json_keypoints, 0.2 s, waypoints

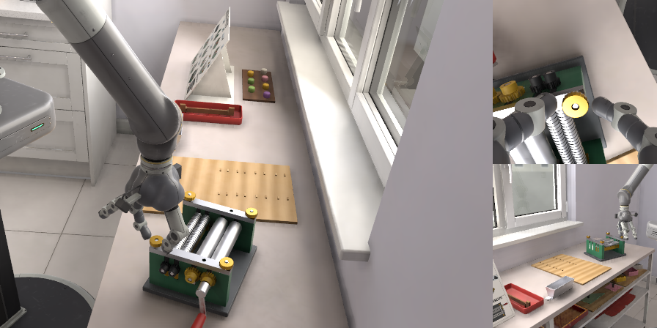R 509 57 150, 0 0 -100, -99 17 0, 37, tips 0 -31 176, 30 125 157, 0 29 178, -30 125 157. Base. Camera 961 -597 858, -32 78 -54, 89 44 10
{"arm": {"points": [508.1, 57.2, 269.7, 536.5, 52.6, 149.8, 480.6, 61.9, 149.6], "thumb": [0.0, -31.3, 175.8], "index": [30.3, 124.7, 156.8], "middle": [0.0, 28.7, 177.7], "ring": [-30.3, 124.7, 156.7]}, "base": [0.0, 0.0, 0.000]}

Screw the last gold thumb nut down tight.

{"arm": {"points": [507.9, 57.4, 269.6, 536.1, 52.7, 149.6, 480.3, 62.3, 149.5], "thumb": [0.0, -31.4, 175.8], "index": [30.3, 125.5, 156.4], "middle": [0.0, 28.9, 177.6], "ring": [-30.3, 124.3, 157.2]}}
